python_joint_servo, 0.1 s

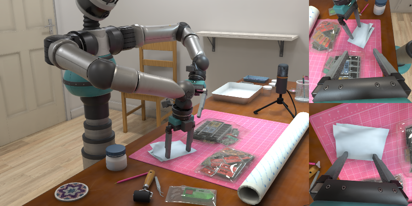R joints 84 22 -104 80 -85 74 -101, 423 -44 17, -13 4 -99, 37 93 -1, 79. L joints 98 66 -120 114 123 -36 122, 374 112 102, 12 -68 -72, -99 -16 -1, 80. Torso joints 171. Camera 984 -990 549, -54 78 -31, 83 56 -3
right.servo_j([1.460, 0.378, -1.820, 1.399, -1.490, 1.296, -1.754])
right.gripper.move(0.079)
left.servo_j([1.712, 1.153, -2.091, 1.992, 2.145, -0.620, 2.121])
left.gripper.move(0.080)
torso.move(0.171)

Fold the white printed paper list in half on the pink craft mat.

right.servo_j([1.450, 0.331, -1.817, 1.345, -1.484, 1.327, -1.968])
right.gripper.move(0.080)
left.servo_j([1.712, 1.152, -2.090, 1.991, 2.146, -0.621, 2.120])
